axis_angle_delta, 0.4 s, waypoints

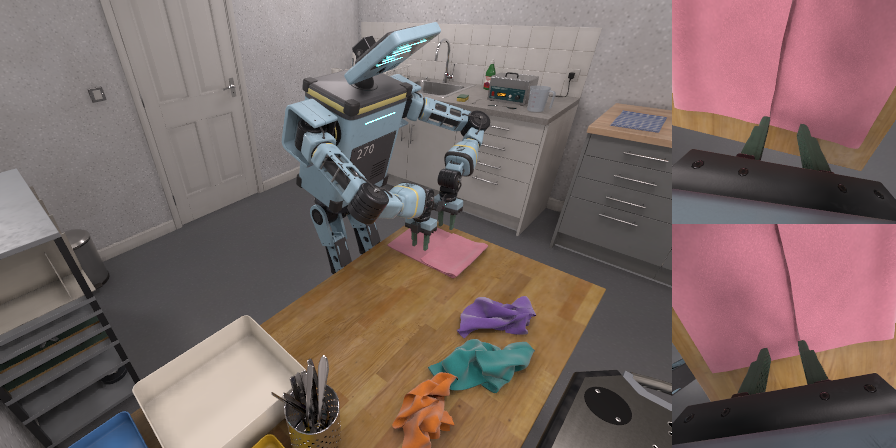R 347 -18 803, 6 0 -100, 100 0 6, 39. L 350 170 804, 7 0 -100, -100 0 -7, 39. Base. Camera 941 -1040 1651, -60 58 -54, 71 70 -4

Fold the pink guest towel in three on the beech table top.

right position: -6.5 -0.1 2.0; rotation: -0.09 1.00 0.02 3.6; gripper: 4.9
left position: -6.8 0.1 2.0; rotation: 0.01 1.00 0.00 3.9; gripper: 4.9
base: 0.0 0.0 0.0
